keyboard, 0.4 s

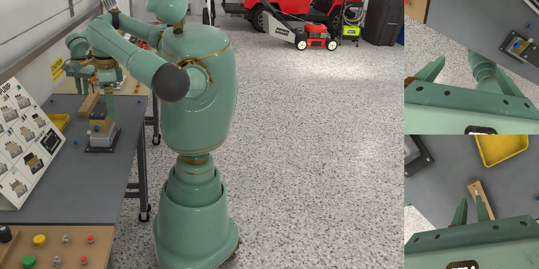R -502 593 1411, 0 100 -3, -99 0 17, 20. L -268 445 968, 0 100 0, -30 0 95, 110. Base. Camera 1567, 2 49 87, 100 -4 0

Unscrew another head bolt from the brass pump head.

R> d14 r12 s14 e16
